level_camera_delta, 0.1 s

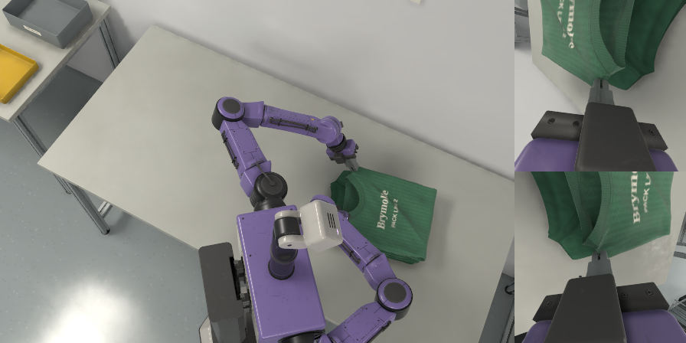R 297 1641 627, 47 88 7, 87 -45 -23, 2. L 350 1641 857, 53 81 -23, -79 58 21, 3. Base. Camera 2582, 0 89 45, 100 -1 0

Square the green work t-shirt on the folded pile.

R493509502501500502502 L495509502499500498497 B500500500
